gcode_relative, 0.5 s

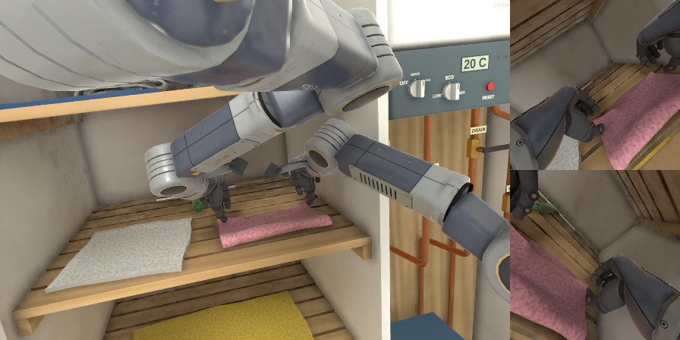R 619 -51 995, 38 -16 -91, 92 6 38, 25, tips 15 27 124, 21 67 125, 4 66 125, -12 67 122, -28 69 109. L 609 143 997, 34 -22 -92, -90 23 -38, 24, tips 15 -27 125, 21 -67 126, 4 -66 125, -12 -67 122, -28 -69 109. Camera -63 186 1249, 95 -17 -25, -21 -97 -11

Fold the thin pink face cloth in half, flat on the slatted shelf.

T1 G91 G1 X-56.6 Y0.2 Z35.3 A1.0 B5.1 C1.2 S39.2
T1 M100 (thumb) -0.2 -6.3 0.1
T1 M100 (index) 0.0 6.7 0.0
T1 M100 (middle) 0.0 6.6 0.0
T1 M100 (ring) 0.0 6.7 0.0
T1 M100 (little) 0.1 6.6 0.0
T2 G91 G1 X-54.8 Y0.0 Z34.3 A3.3 B4.2 C-1.0 S39.0
T2 M100 (thumb) -0.2 6.8 0.0
T2 M100 (index) 0.0 -6.7 0.0
T2 M100 (middle) 0.0 -6.7 0.0
T2 M100 (ring) 0.0 -6.8 0.1
T2 M100 (little) -0.1 -6.7 0.0
